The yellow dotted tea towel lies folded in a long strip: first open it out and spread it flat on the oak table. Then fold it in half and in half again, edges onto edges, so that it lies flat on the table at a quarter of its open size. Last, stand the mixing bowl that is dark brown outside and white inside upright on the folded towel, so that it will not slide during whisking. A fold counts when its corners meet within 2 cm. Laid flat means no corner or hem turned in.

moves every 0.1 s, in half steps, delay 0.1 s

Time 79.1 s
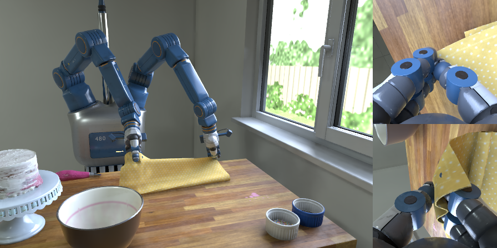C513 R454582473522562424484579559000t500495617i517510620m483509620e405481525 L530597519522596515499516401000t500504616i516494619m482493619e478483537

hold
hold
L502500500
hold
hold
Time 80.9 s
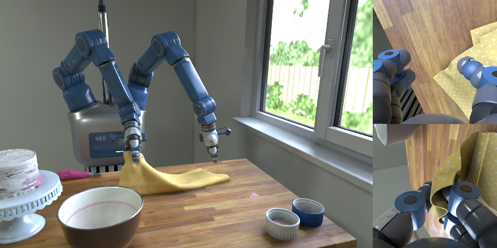C513 R454582473522562424484579559000t500495617i517510620m483509620e405481525 L529595521522596515499515401055t500540616i515462617m485462618e478482538

L499474504
L500482502
L500490500
hold
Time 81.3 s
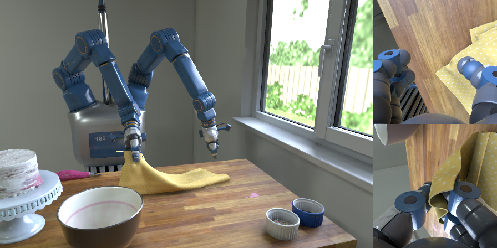C513 R454582473522561424484579559000t500495617i517510620m483509620e405481525 L529591522522596515499515401055t500540616i515462617m485462617e477478539

hold
hold
L500498502
hold
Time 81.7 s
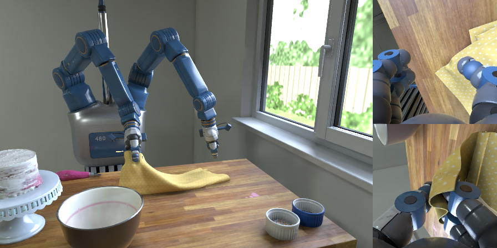C513 R454582473522562424484579559000t500495617i517510620m483509620e405481525 L529591522522596515499515401055t500540616i515462617m485462617e477478540

hold
hold
hold
hold
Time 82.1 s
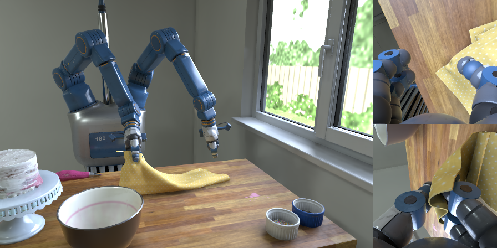C513 R454582473522562424484579559000t500495617i517510620m483509620e405481525 L529590522522596515499515401055t500540616i515462617m485462617e477478540

hold
hold
hold
hold
hold
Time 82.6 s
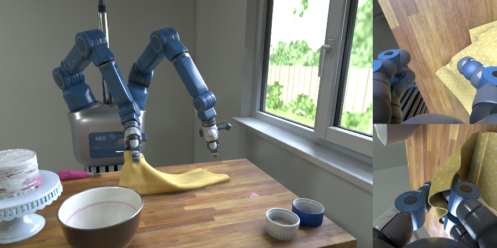C513 R454582473522562424484579559000t500495617i517510620m483509620e405481525 L529591522522596515499515401055t500540616i515462617m485462617e477478540

hold
hold
hold
hold
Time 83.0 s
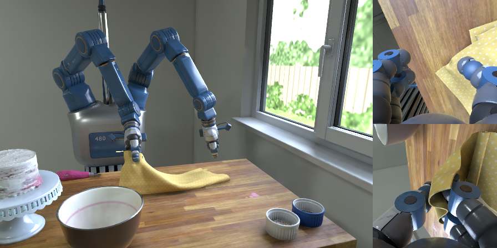C513 R454582473522562424484579559000t500495617i517510620m483509620e405481525 L529591522522596515499515401055t500540616i515462617m485462617e477478540

hold
hold
hold
hold
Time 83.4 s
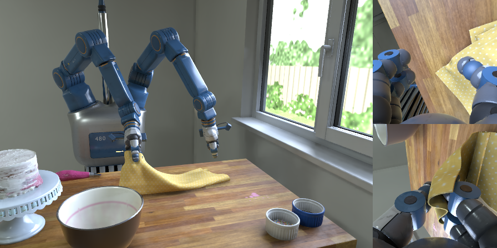C513 R454582473522562424484579559000t500495617i517510620m483509620e405481525 L529591522522596515499515401055t500540616i515462617m485462617e477478540

hold
hold
hold
hold
hold
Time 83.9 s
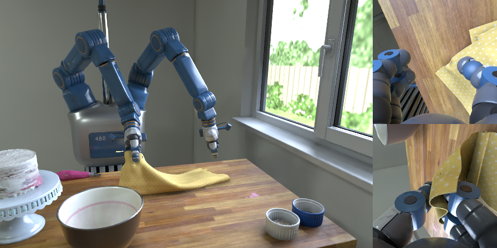C513 R454582473522562424484579559000t500495617i517510620m483509620e405481525 L529591522522596515499515401055t500540616i515462617m485462617e477478540

hold
hold
hold
hold
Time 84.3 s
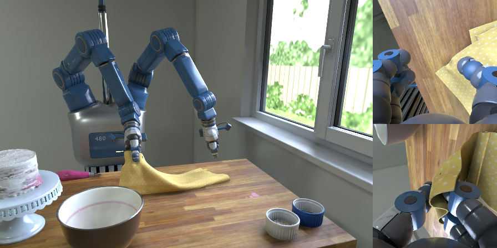C513 R454582473522561424484579559000t500495617i517510620m483509620e405481525 L529591522522596515499515401055t500540616i515462617m485462617e477478540

hold
hold
hold
hold
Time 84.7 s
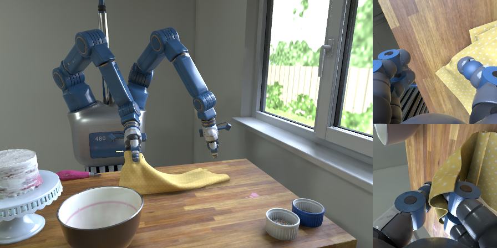C513 R454582473522562424484579559000t500495617i517510620m483509620e405481525 L529591522522596515499515401055t500540616i515462617m485462617e477478540

hold
hold
hold
hold
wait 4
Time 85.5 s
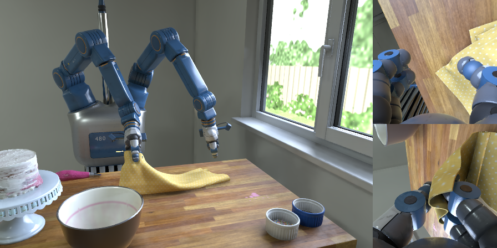C513 R454582473522561424484579559000t500495617i517510620m483509620e405481525 L529591522522596515499515401055t500540616i515462617m485462617e477478540

hold
hold
hold
hold
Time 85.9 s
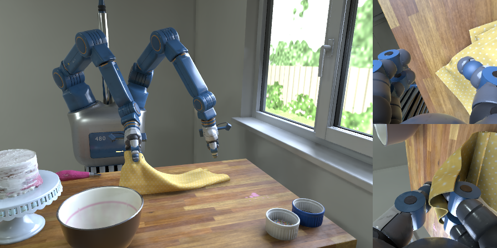C513 R454582473522562424484579559000t500495617i517510620m483509620e405481525 L529591522522596515499515401055t500540616i515462617m485462617e477478540

hold
hold
hold
hold
hold
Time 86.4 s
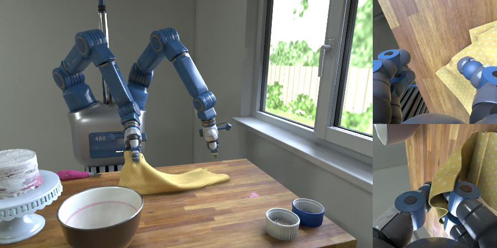C513 R454582473522562424484579559000t500495617i517510620m483509620e405481525 L529591522522596515499515401055t500540616i515462617m485462617e477478540

hold
hold
hold
hold
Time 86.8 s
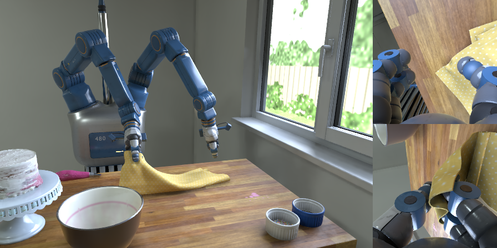C513 R454582473522561424484579559000t500495617i517510620m483509620e405481525 L529591522522596515499515401055t500540616i515462617m485462617e477478540

hold
hold
hold
hold
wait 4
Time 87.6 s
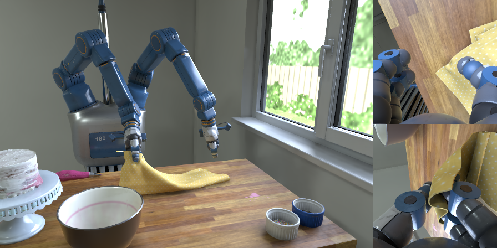C513 R454582473522562424484579559000t500495617i517510620m483509620e405481525 L529591522522596515499515401055t500540616i515462617m485462617e477478540

hold
hold
hold
hold
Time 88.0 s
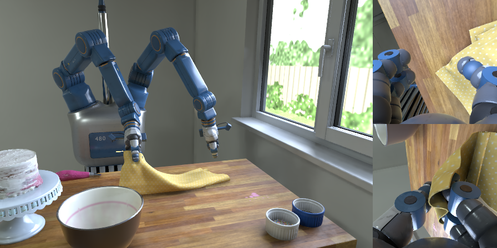C513 R454582473522561424484579559000t500495617i517510620m483509620e405481525 L529591522522596515499515401055t500540616i515462617m485462617e477478540

hold
hold
hold
hold
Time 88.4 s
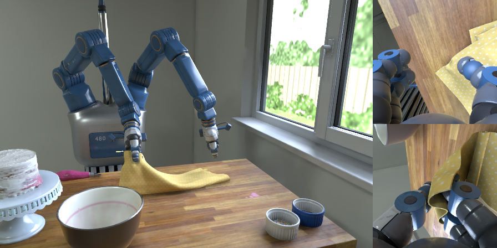C513 R454582473522561424484579559000t500495617i517510620m483509620e405481525 L529591522522596515499515401055t500540616i515462617m485462617e477478540

hold
hold
hold
hold
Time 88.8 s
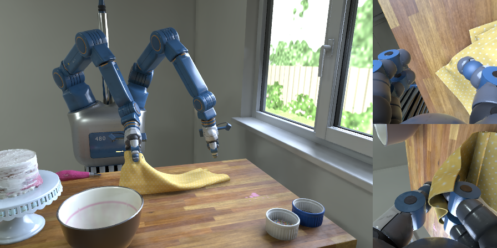C513 R454582473522561424484579559000t500495617i517510620m483509620e405481525 L529591522522596515499515401055t500540616i515462617m485462617e477478540

hold
hold
hold
hold
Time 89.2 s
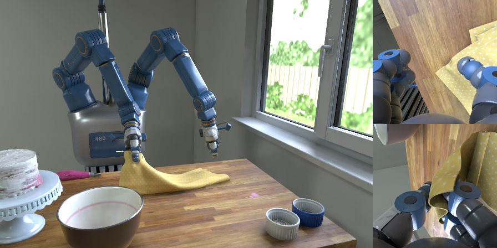C513 R454582473522562424484579559000t500495617i517510620m483509620e405481525 L529591522522596515499515401055t500540616i515462617m485462617e477478540

hold
hold
hold
hold
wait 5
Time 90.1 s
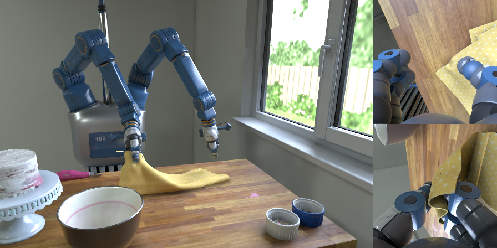C513 R454582473522562424484579559000t500495617i517510620m483509620e405481525 L529591522522596515499515401055t500540616i515462617m485462617e477478540

hold
hold
hold
hold
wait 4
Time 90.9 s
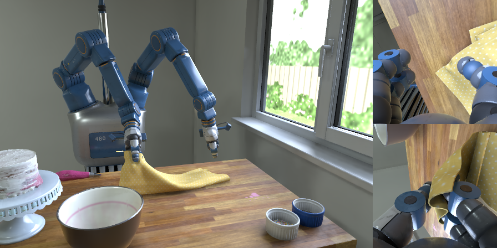C513 R454582473522562424484579559000t500495617i517510620m483509620e405481525 L529591522522596515499515401055t500540616i515462617m485462617e477478540

hold
hold
hold
hold
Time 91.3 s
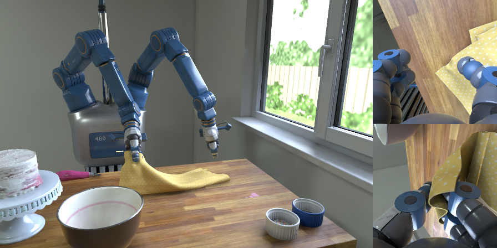C513 R454582473522562424484579559000t500495617i517510620m483509620e405481525 L529591522522596515499515401055t500540616i515462617m485462617e477478540

hold
hold
hold
hold
